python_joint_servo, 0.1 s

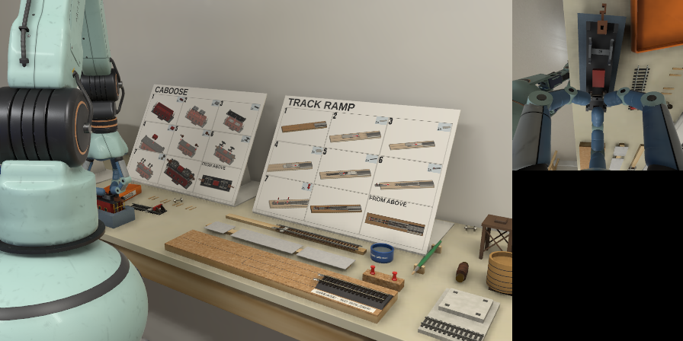R joints -41 23 130 -6 24 72, 270 246 67, -1 0 -100, 90 -43 -1, 18, tips 0 -20 133, 15 10 133, -11 6 130. Torso joints 315. Base. Camera -399 -697 451, 76 58 -29, 60 -80 -2
arm.servo_j([-0.716, 0.404, 2.267, -0.104, 0.419, 1.255])
arm.gripper.move(0.018)
arm.move_thumb(0.000, -0.020, 0.133)
arm.move_index(0.015, 0.010, 0.133)
arm.move_middle(-0.011, 0.006, 0.130)
torso.move(0.315)
base.move(0.000, 0.000, 0.000)

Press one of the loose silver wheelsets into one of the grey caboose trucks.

arm.servo_j([-0.716, 0.403, 2.267, -0.105, 0.419, 1.255])
arm.gripper.move(0.002)
arm.move_thumb(0.000, -0.015, 0.130)
arm.move_index(0.011, 0.003, 0.129)
arm.move_middle(-0.012, 0.007, 0.130)
